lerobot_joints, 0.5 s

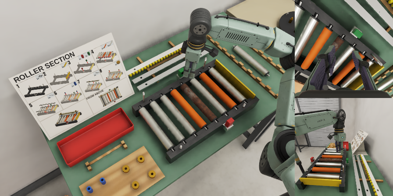R joints 55 110 -73 99 113 -102 12, 697 -12 1016, 1 -1 -100, 61 -79 1, 41. Torso joints 619. Base. Camera 236 486 1815, 46 -29 -84, -55 -84 -2
{"j1.pos": 55.3, "j2.pos": 110.5, "j3.pos": -73.2, "j4.pos": 99.4, "j5.pos": 112.7, "j6.pos": -102.1, "j7.pos": 11.8, "grip.pos": 34, "t1.pos": 618.7, "forward.pos": 0.0, "left.pos": 0.0, "turn_left.pos": 0.0}

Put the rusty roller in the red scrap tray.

{"j1.pos": 62.5, "j2.pos": 113.0, "j3.pos": -69.9, "j4.pos": 112.9, "j5.pos": 119.1, "j6.pos": -98.2, "j7.pos": 44.5, "grip.pos": 34, "t1.pos": 616.6, "forward.pos": 0.0, "left.pos": -0.1, "turn_left.pos": 0.0}
